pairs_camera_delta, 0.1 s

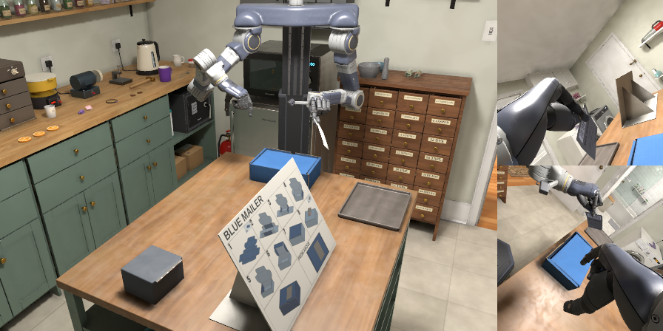R -37 -204 1670, 6 90 43, 97 5 -24, 51, tips 15 1 125, 15 92 125, 6 44 74, -10 41 66, -22 39 60. L 254 -169 1622, -4 83 -55, 4 55 83, 0, tips 7 -49 122, 19 -38 121, 6 -44 74, -10 -40 66, -21 -39 59. Base. Camera 1685, -2 -89 -45

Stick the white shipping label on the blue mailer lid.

R: position x=+1 y=+1 z=-1 rotation rx=+0.0 ry=+0.0 rz=+0.1 grip=-1 thumb thumb_x=+0 thumb_y=+1 thumb_z=+0 index index_x=+0 index_y=+0 index_z=+0 middle middle_x=+0 middle_y=+0 middle_z=+0 ring ring_x=+0 ring_y=+0 ring_z=+0 little little_x=+0 little_y=+0 little_z=+0 | L: position x=+0 y=+1 z=-1 rotation rx=+0.1 ry=+0.0 rz=+0.0 thumb thumb_x=+8 thumb_y=+6 thumb_z=+3 index index_x=-2 index_y=-12 index_z=+5 middle middle_x=+0 middle_y=+0 middle_z=+0 ring ring_x=+0 ring_y=+0 ring_z=-1 little little_x=+0 little_y=+0 little_z=+0 | base forward=+3 left=-47 turn_left=+4.1
